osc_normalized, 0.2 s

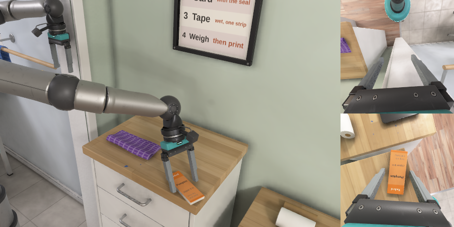R 298 -699 1040, -10 -35 -93, -94 35 -3, 70. L 399 -39 1220, 0 0 -100, 0 100 0, 80. Camera -252 -1021 1617, 72 50 -48, 58 -82 3

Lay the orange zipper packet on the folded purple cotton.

[0.004, 0.003, -0.002, 0.000, 0.000, 0.000, -0.01, 0.000, 0.000, 0.000, 0.000, 0.000, 0.000, -1.00]
